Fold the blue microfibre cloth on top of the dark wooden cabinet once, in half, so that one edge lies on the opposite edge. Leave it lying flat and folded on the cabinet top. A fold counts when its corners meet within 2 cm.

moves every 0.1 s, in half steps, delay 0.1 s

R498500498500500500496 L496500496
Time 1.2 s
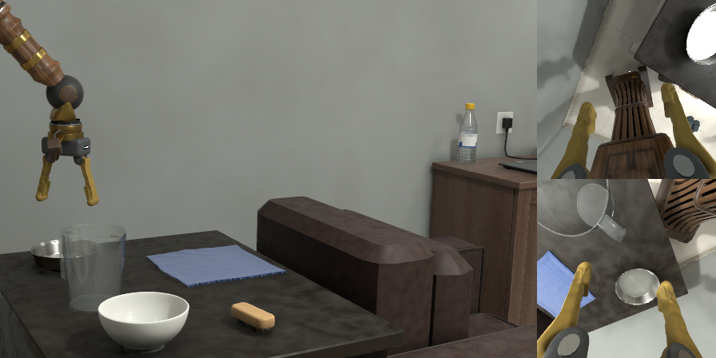C511 R404585635500600500404500527100e355477603 L330575674500600500596500473100e266489640

R504498504500494500500
R512498516498482500493
R523498531498466502500
R533498544496452502491 L500498498
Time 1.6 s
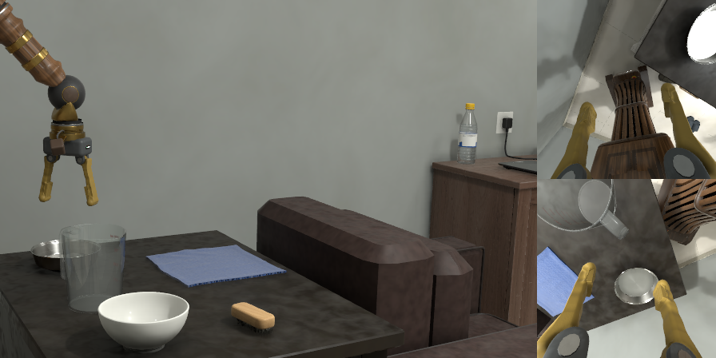C511 R404585636499600500403500524090e356477603 L330575674500600500596500473100e266489640

R542498557494440501500
R551498566494430499491
R554500575494424499500
R556500577494420497490
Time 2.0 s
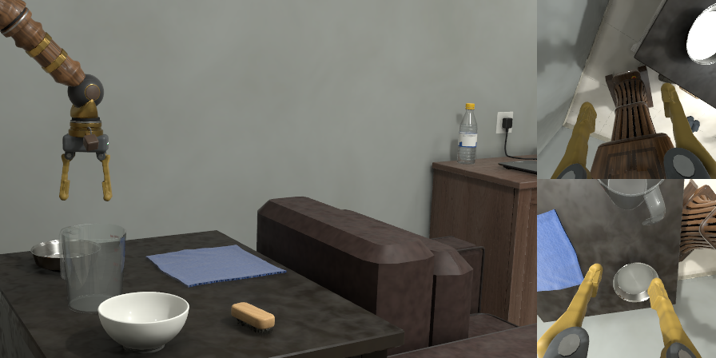C511 R412584647499600495401499486072e363481607 L330575674500600500596500473100e266489640

R558500577494420497500e559572561
R558498577494420495491
R558500577494420495500
R556504577494418495491
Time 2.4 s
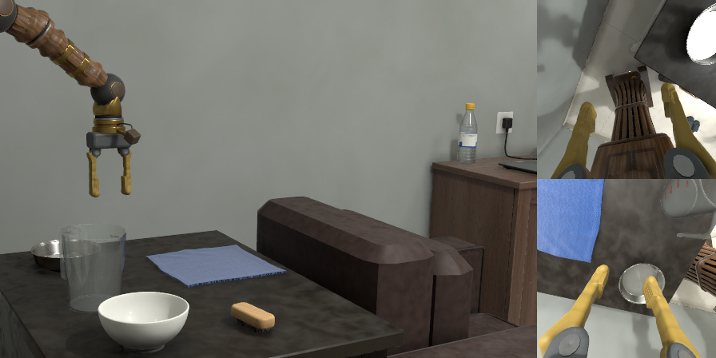C511 R422585661504600492419498442054e373489613 L330575674500600500596500473100e266489640

R556512577494418495500
R556520575497418494493
R554532569497420492500
R551546562499420492500
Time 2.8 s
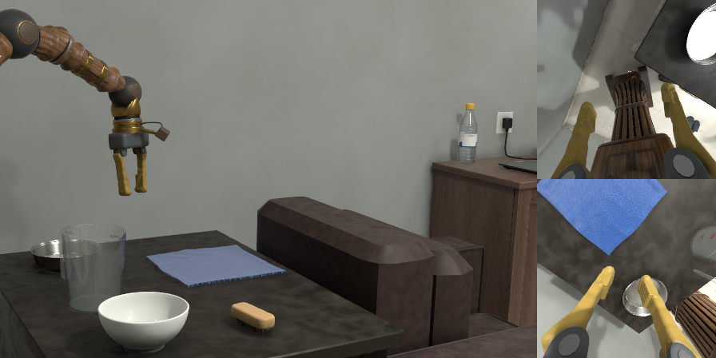C511 R431586673509599491450497413038e381500619 L330575674500600500596500473100e266489640

R542562551499420492500
R534576538501418492500
R524586523501420492500
R517590510503420492500
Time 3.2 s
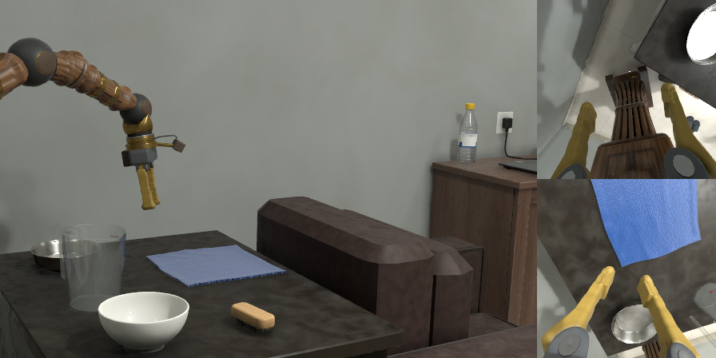C511 R440598684517598496501496400038e388513624 L330575674500600500596500473100e266489640

R510590503503430492500
R506584501503442494500
R504574498502462496500
R502562496
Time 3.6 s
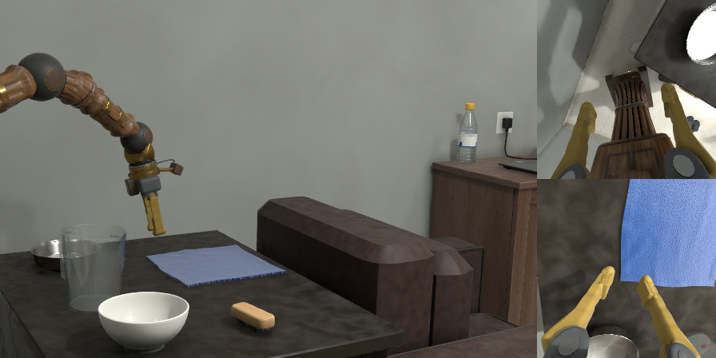C511 R442613686520598504540496408038e392520625 L330575674500600500596500473100e266489640

R501544494
R498524496
R498506496502500498500
hold
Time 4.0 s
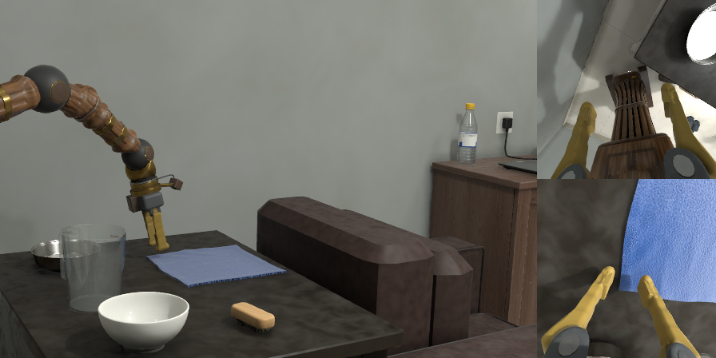C511 R443620686520598506545496411038e394526625 L330575674500600500596500473100e266489640

hold
hold
R497500494
R497504492
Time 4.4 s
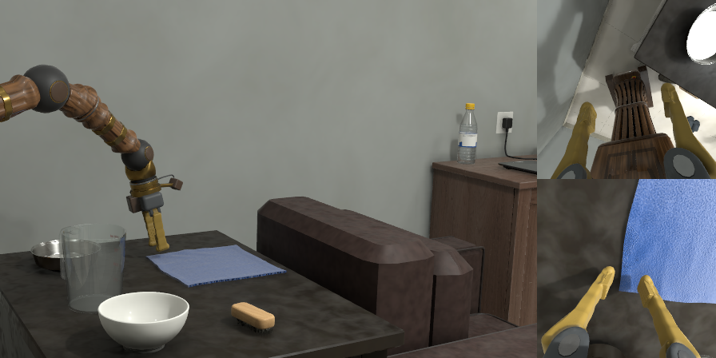C511 R443621686521598507545497411038e394525625 L330575674500600500596500473100e266489640

R499508492
R499510490
R499510490
R499510490
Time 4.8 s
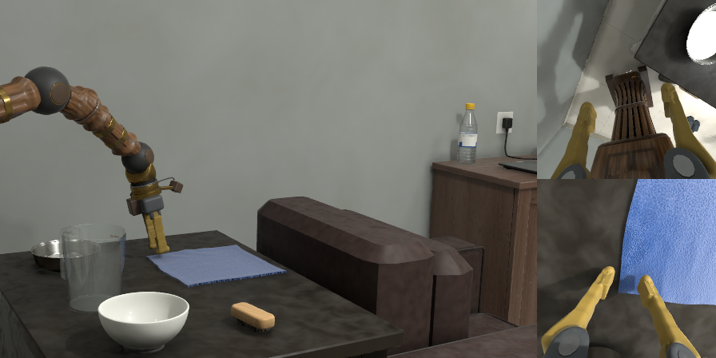C511 R443622685521598507545496411038e394526625 L330575674500600500596500473100e266489640

R499510492
R499510494500498500500
R498510496
R497510494
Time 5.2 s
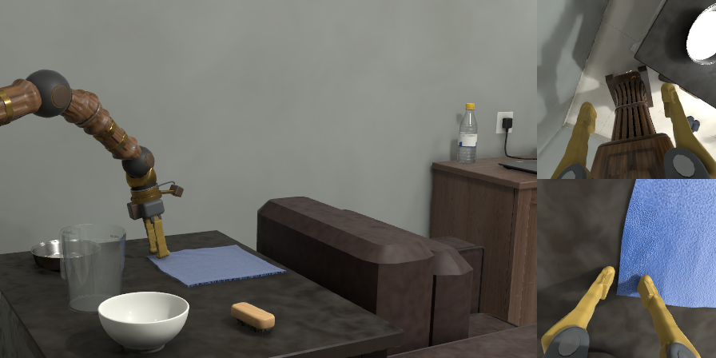C511 R443625685521598507545496411038e395528626 L330575674500600500596500473100e266489640

R497510494
R497510494
R497496494 L498500498
R497496494 L498500498
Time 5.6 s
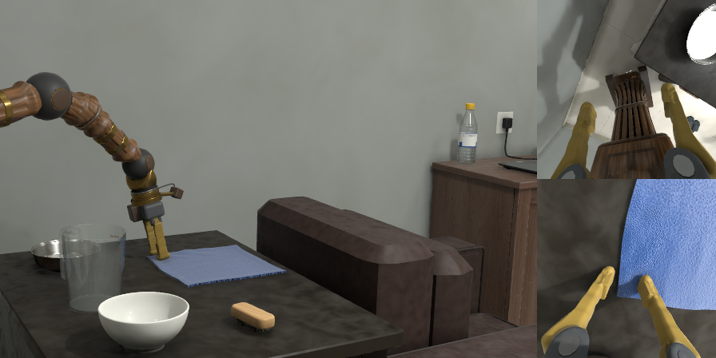C511 R443626685521598507545496411038e395529626 L330575674500600500596500473100e266489640

hold
hold
L498498496
hold
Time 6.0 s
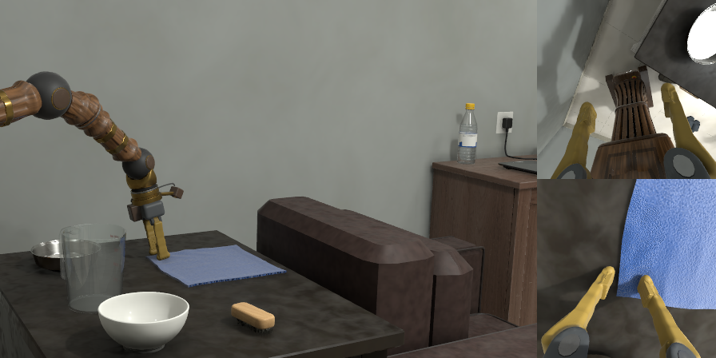C511 R443625685521598506545496411038e395529626 L330575674500600500596500473100e266489640

hold
R499502492
R499506488500500500492
R502506486
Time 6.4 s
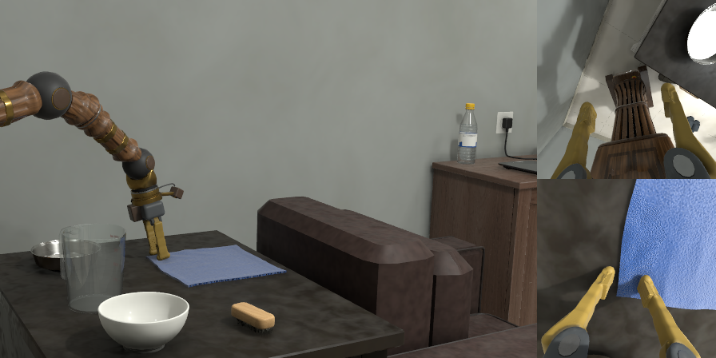C511 R444626685521598507545496411038e395529626 L330575674500600500596500473100e266489640

R502506482500500500484
R504504482
R504504480502500500490
R504504480500500500490
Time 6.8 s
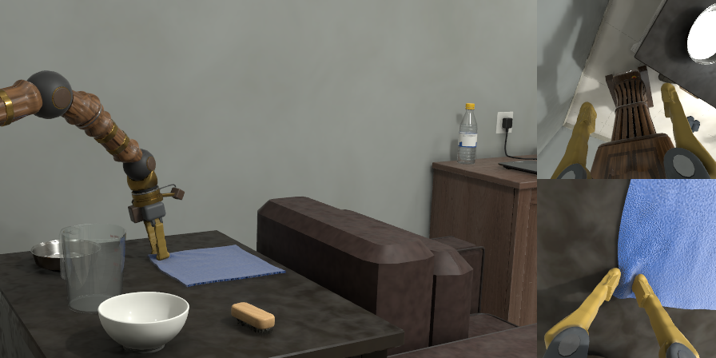C511 R444626683521598507545496411021e396528625 L330575674500600500596500473100e266489640

R502502484500500500494
R501502488500500500495
R504494486502500500500
R522472468507498507500
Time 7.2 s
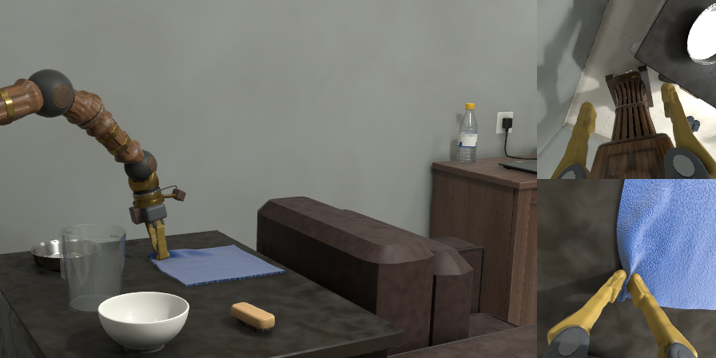C511 R445626682520598507545497411005e396528624 L330575674500600500596500473100e266489640

R540444446515496514500
R553418426520494520500
R548406415522492523500
R532400413522492523500
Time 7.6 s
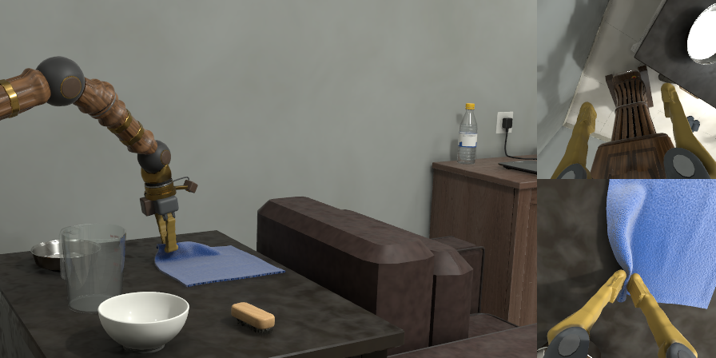C511 R451619675514598513547505412005e404521614 L330575674500600500596500473100e266489640

R515406421520494522500
R504432446512496516500
R499464470
hold
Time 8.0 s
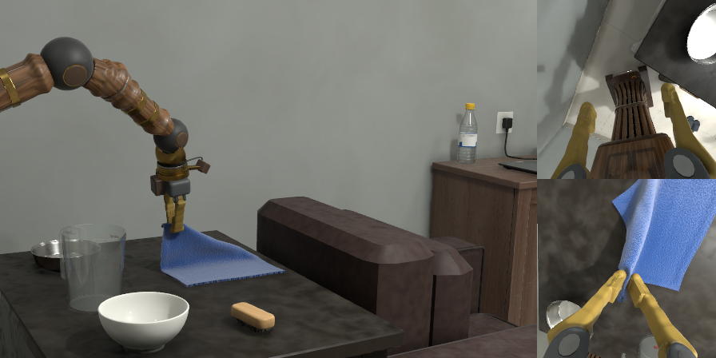C511 R455603662500597526549523416005e413512593 L330575674500600500596500473100e266489640

hold
R496496496
R499498492500500500500
R505504478504498504500e518538502
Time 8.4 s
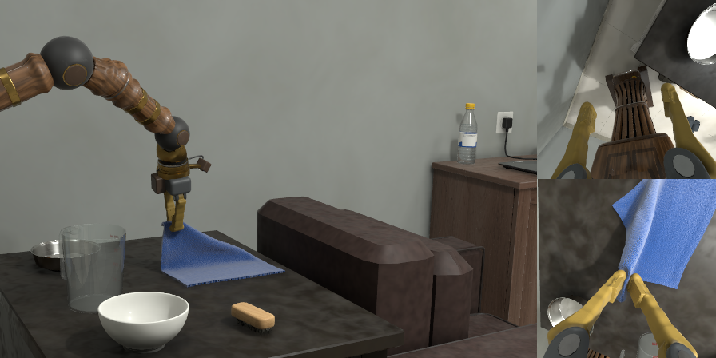C511 R455603661500597526549522416005e413512591 L330575674500600500596500473100e266489640

R515512461507498509500e533552474
R525520440513496514500e549572445
R532528429516496516500e550584435
R533538427518496518500e543594439
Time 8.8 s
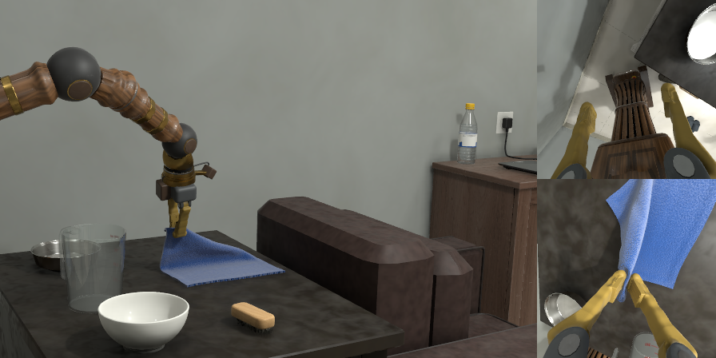C511 R457605657495596529549527417005e418516584 L330575674500600500596500473100e266489640

R528546433518496518500e534596454
R520546446514496516500e523592474
R511540461511496511500e517588488
R505534472509496509500e511584495
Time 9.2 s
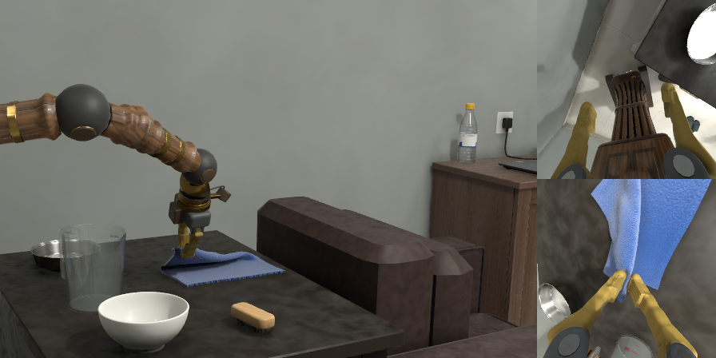C511 R463614646483591539547542422005e425531570 L330575674500600500596500473100e266489640

R505532476507498507500e508578501
R507532477506500505500e503568512 Le512524521
R506526481504500502520e500554520 Le514524522
R504514486
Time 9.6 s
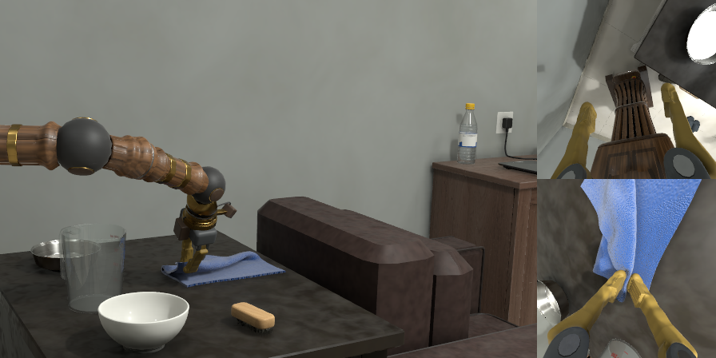C511 R464620643479589541547546425005e427545564 L330575674500600500596500473100e266489640

R499500492
hold
hold
hold
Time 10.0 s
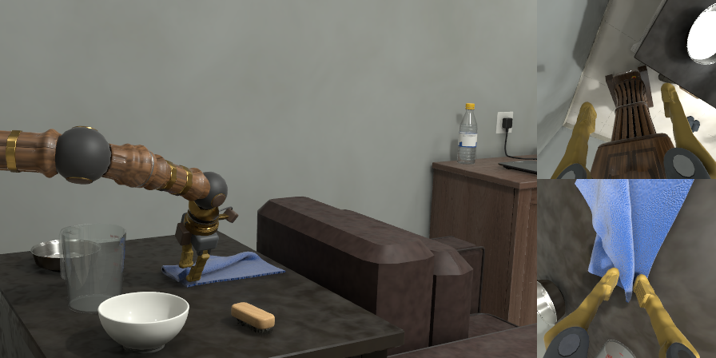C511 R465622642479588542547547425025e427548562 L330575674500600500596500473100e266489640

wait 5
R496496496
R494494495
hold
hold
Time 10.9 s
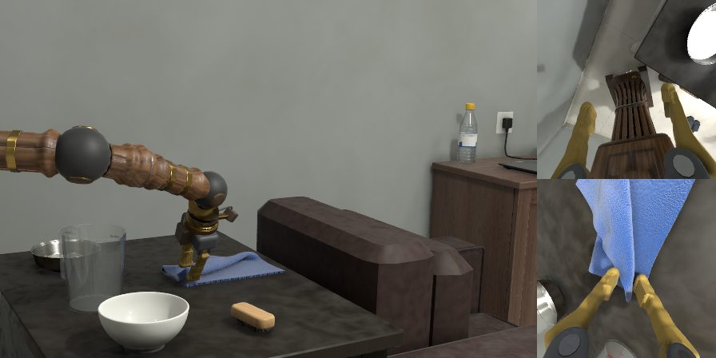C511 R465621642479588542547547425025e427548562 L330575674500600500596500473100e266489640

hold
R499478490500500500503
R502458486500500498507
R507432489497498490500
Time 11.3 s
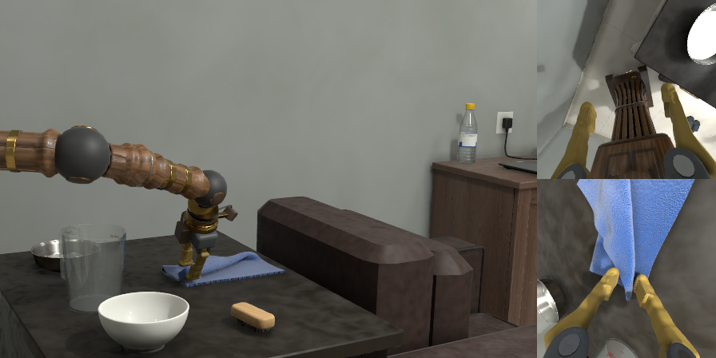C511 R465621641479588542547547425025e427548562 L330575674500600500596500473100e266489640

R510420501494494479505
R512426534492490469500
R510440568492488463504
R509460596493486459500
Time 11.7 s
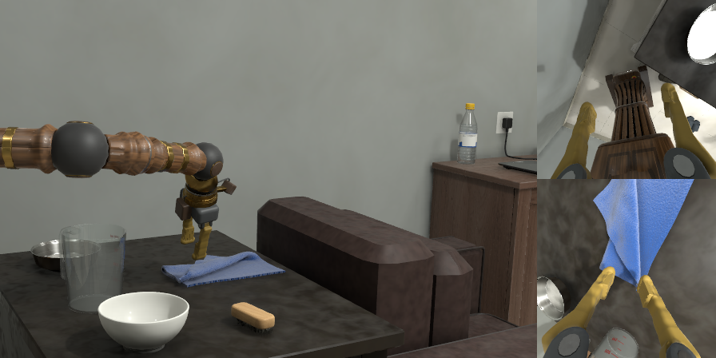C511 R467608643489592539555538426040e427545558 L330575674500600500596500473100e266489640

R506478607493486457505
R506496609495488457500e485486633
R504512607497488457500e478496634
R502530605499488458500e471510630
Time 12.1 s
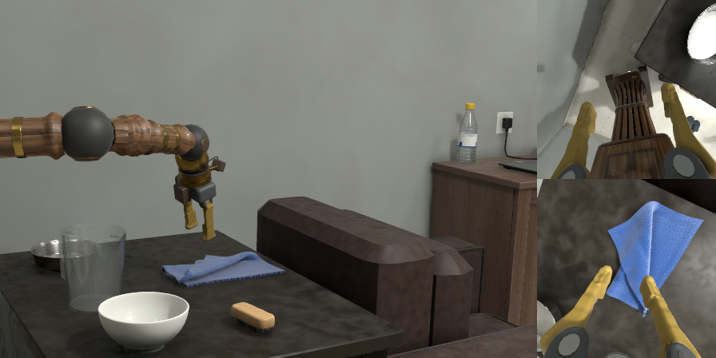C511 R469604660506593535567522429046e426541572 L330575674500600500596500473100e266489640

R501542599499488458500
R501552583501488460500
R503556561500490466500
R506554535501492476500
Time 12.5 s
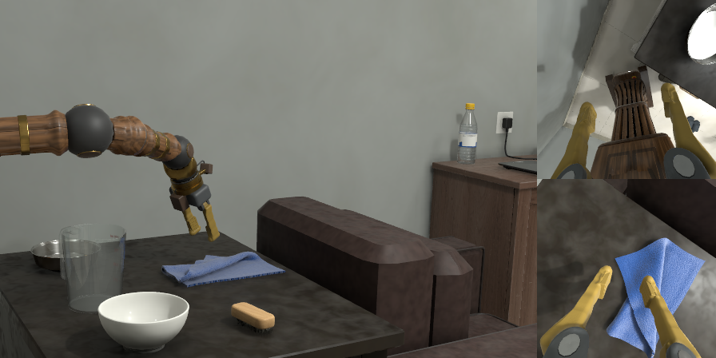C511 R470612679528590535575502434046e423541589 L330575674500600500596500473100e266489640

R506546517502496486500
R502530502
hold
hold
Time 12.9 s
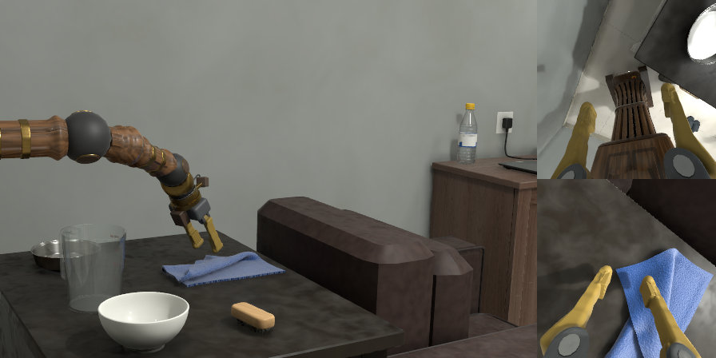C511 R472620683534587536577497436046e420545596 L330575674500600500596500473100e266489640

hold
hold
hold
R495498493
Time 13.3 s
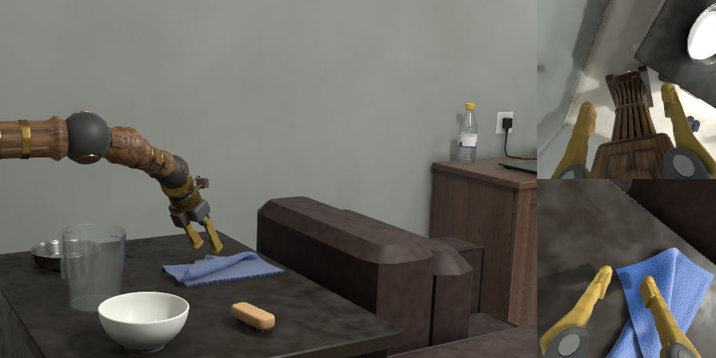C511 R472620683534587536577497436046e420545596 L330575674500600500596500473100e266489640

R495502493
R497506492
R497508492
R497508492
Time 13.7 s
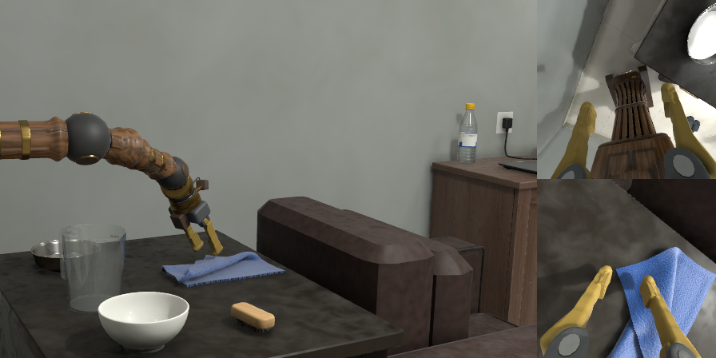C511 R472621683534587536577497436046e420546596 L330575674500600500596500473100e266489640

R495510493
R495510493
R495510493
R495508493
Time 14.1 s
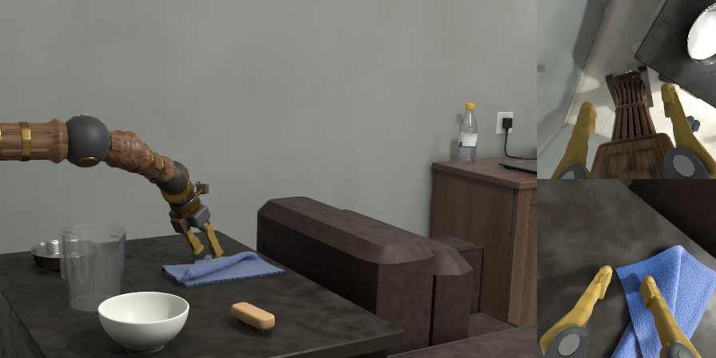C511 R472623683534587536577497436046e420547597 L330575674500600500596500473100e266489640

R495508493
R495508493
R495510493
R495494493 L498500498
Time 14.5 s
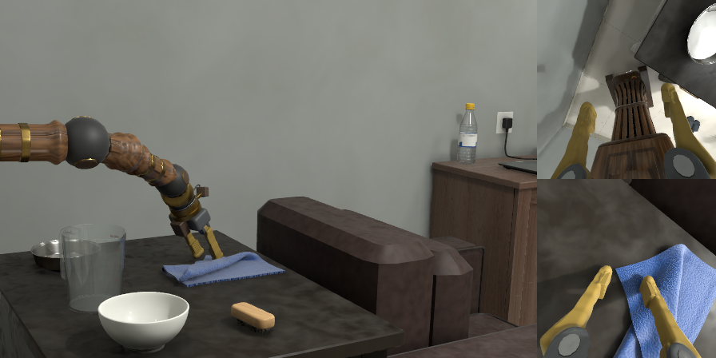C511 R472625683534587536577496436046e419548597 L330575674500600500596500473100e266489640

hold
hold
hold
hold
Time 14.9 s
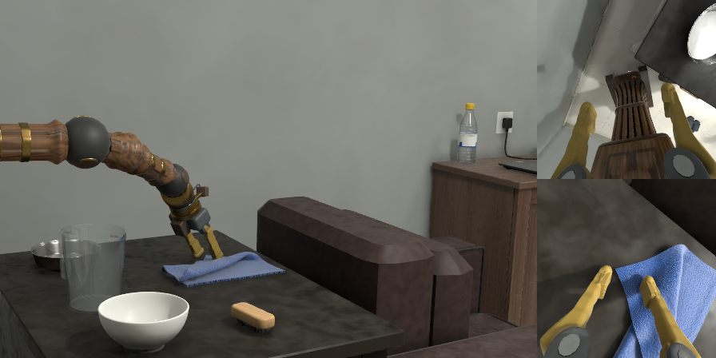C511 R472625683534587536577496436046e419547597 L330575674500600500596500473100e266489640

L498498496
R495498491
R497502490
R502504486500500500491
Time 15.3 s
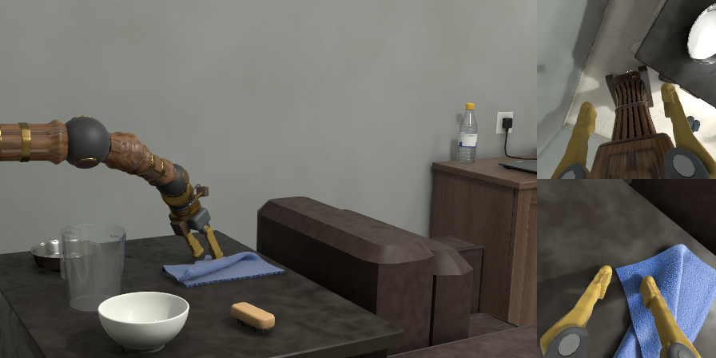C511 R472625683534587536577497436046e419547597 L330575674500600500596500473100e266489640

R504504484
R508504481500500500481
R508504481
R508502481500500500490
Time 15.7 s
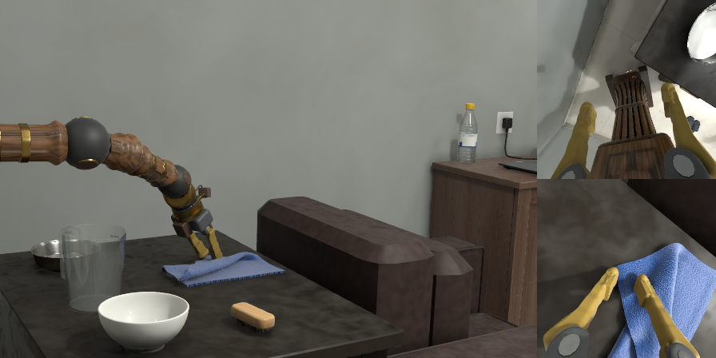C511 R473625681534587536577496436026e420548597 L330575674500600500596500473100e266489640

R510502479500502500490
R504502482500502500491
R502500486500500500492
R501488488504502500500
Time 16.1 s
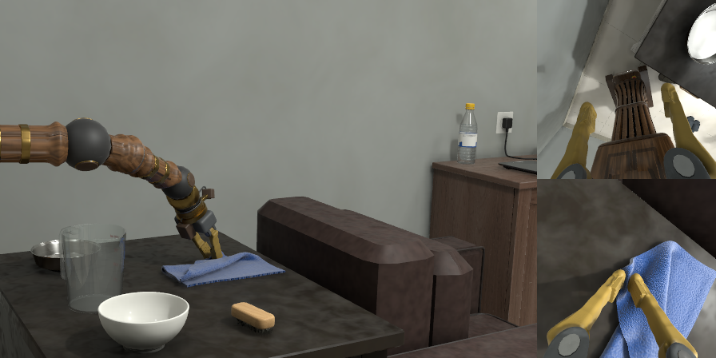C511 R476625680534587536577496436005e420548596 L330575674500600500596500473100e266489640

R514466483514510500495
R529442475526520499500
R544424469534524498500
R552420464536526498500
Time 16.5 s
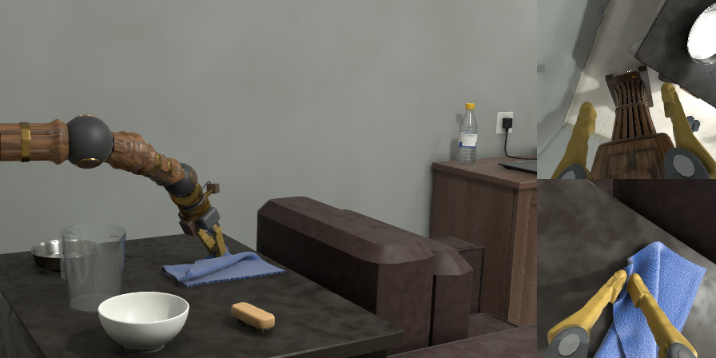C511 R478622678536584540574501433003e422546592 L330575674500600500596500473100e266489640

R557424462536526498500
R548436467532522500500e505504476
R529458477522514501500
R510478487
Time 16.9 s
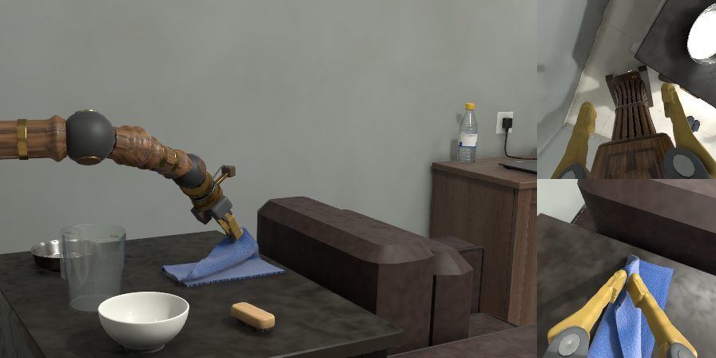C511 R488609673543574551563515424003e425543581 L330575674500600500596500473100e266489640

hold
R494496495500502498500
hold
hold
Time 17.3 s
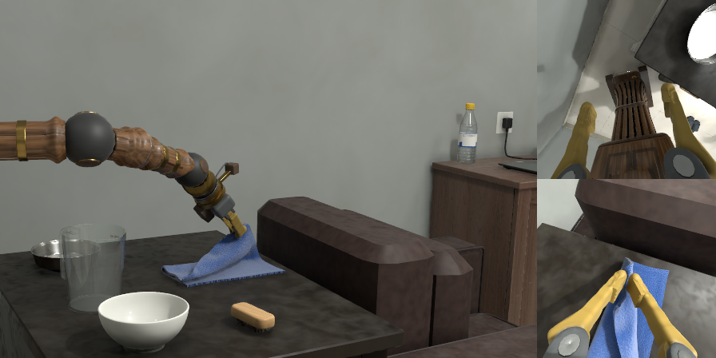C511 R490607672545572553561519423003e425544578 L330575674500600500596500473100e266489640

hold
hold
hold
hold
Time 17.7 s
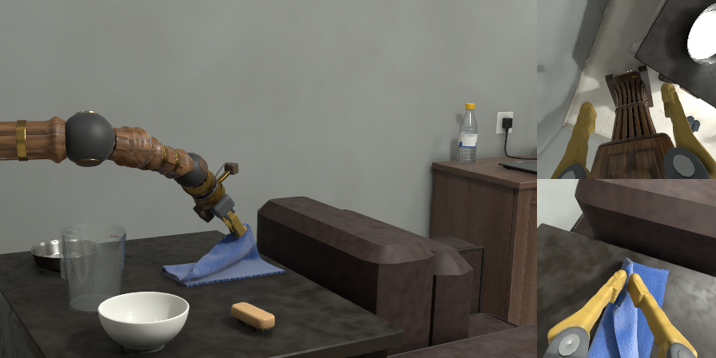C511 R490607672545572553561519423003e425543579 L330575674500600500596500473100e266489640

R495496493
R497496492
R510502487506506501500
R524510481514510502500
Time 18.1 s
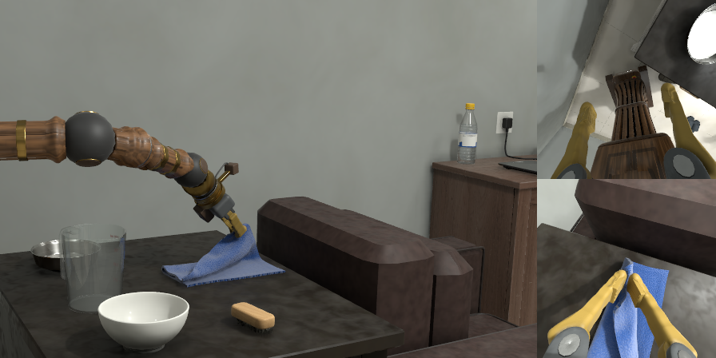C511 R490607672545572553561519423003e425543579 L330575674500600500596500473100e266489640

R541522473524516501500
R550532468530520499500
R546542467532522500500
R534550470530522499500
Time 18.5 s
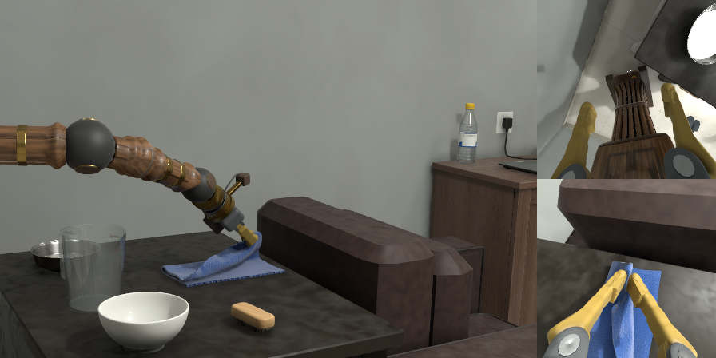C511 R498612669550565558554530421003e425547578 L330575674500600500596500473100e266489640

R519548476522516499500
R508538481512510497522
R500518486506504499500
R493500491
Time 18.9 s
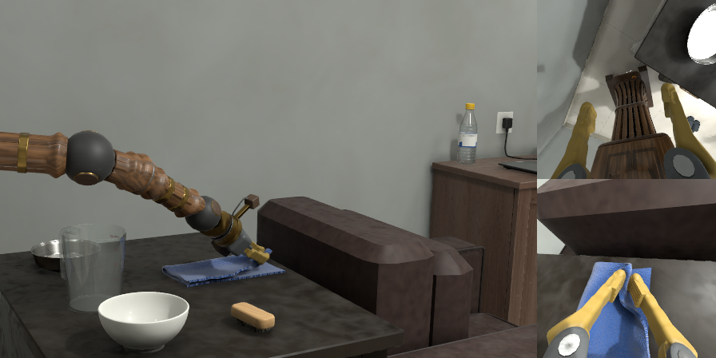C511 R503619666555557561547539421006e425552581 L330575674500600500596500473100e266489640

hold
hold
hold
hold
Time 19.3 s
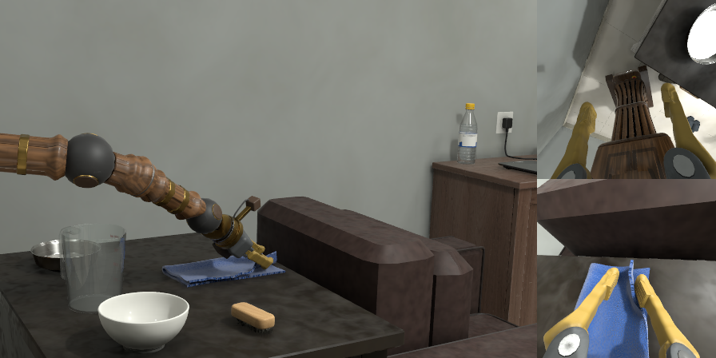C511 R504620665555557561547540421025e425553581 L330575674500600500596500473100e266489640

hold
hold
hold
hold
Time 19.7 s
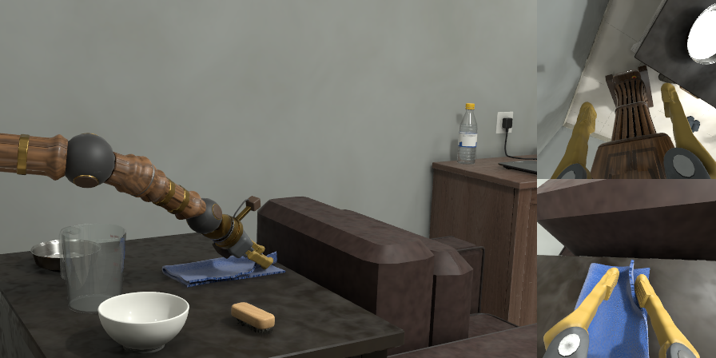C511 R504620665555557561547540421025e425553581 L330575674500600500596500473100e266489640

R485494494
hold
R485494494
hold
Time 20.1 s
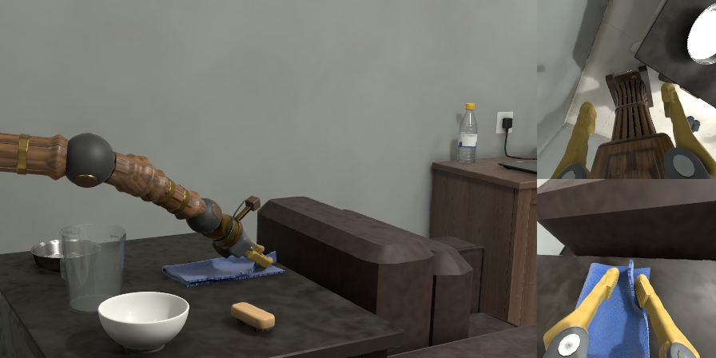C511 R504620665555557561547540421025e425553581 L330575674500600500596500473100e266489640

hold
hold
R487486494
R485476492
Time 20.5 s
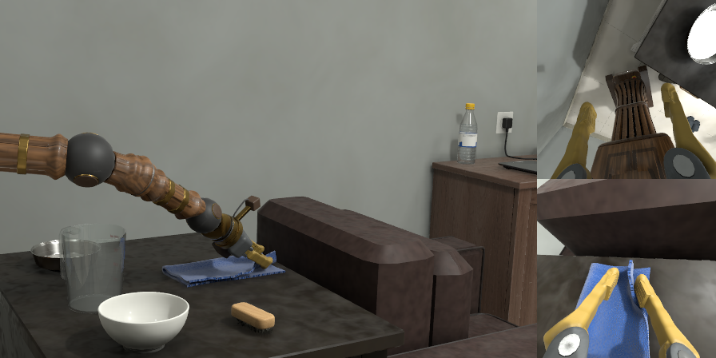C511 R503620666555557561547540421025e425553581 L330575674500600500596500473100e266489640

R480466486498502500500
R472464477
R469452468496502500511
R471440454488500503500
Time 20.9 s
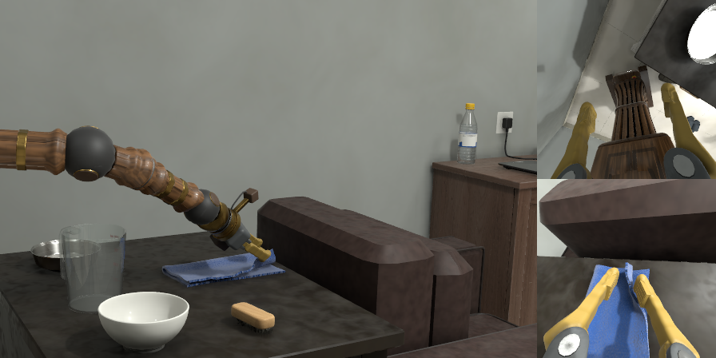C511 R502615664555557560546539420025e426550578 L330575674500600500596500473100e266489640

R472428442479498508522
R476420433470494513500
R480418427466492516513
R487416424464490518500
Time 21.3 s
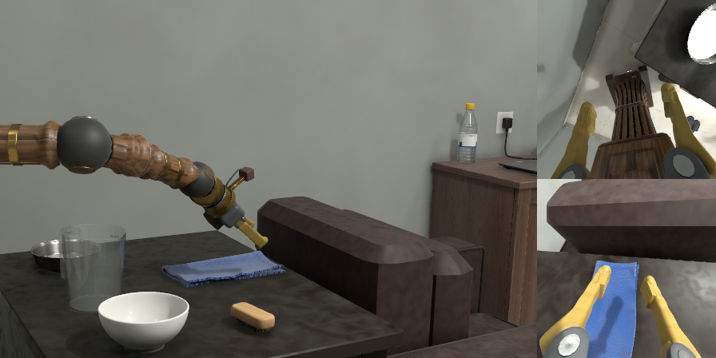C511 R499603655553566553545531416052e427544565 L330575674500600500596500473100e266489640

R488418426464492518500
R490422430466492518500
R491432437470494517500
R494444447474494513500
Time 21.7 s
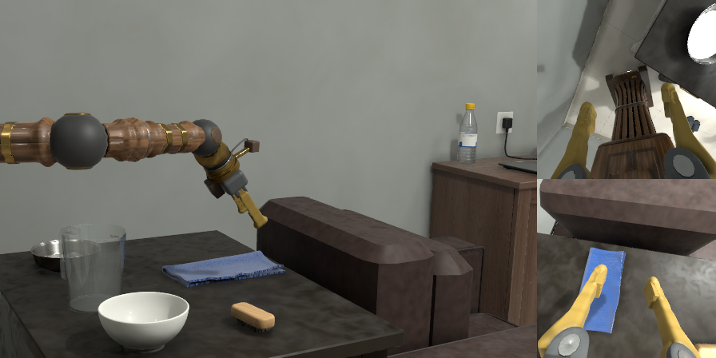C511 R498590644543580541547519413060e426542558 L330575674500600500596500473100e266489640

R494458461481496510500
R495474475
hold
hold
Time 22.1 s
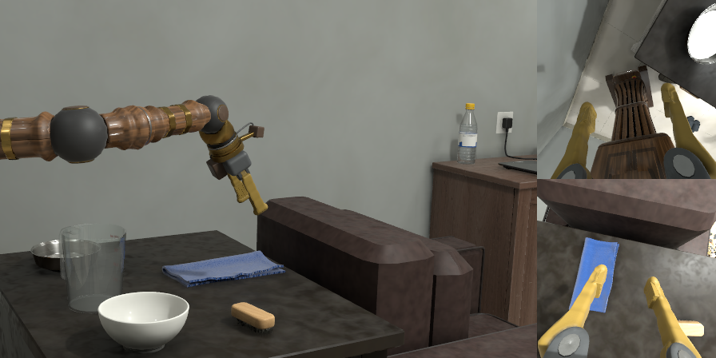C511 R497584638538586534548513413060e426539559 L330575674500600500596500473100e266489640

hold
hold
hold
R497500494
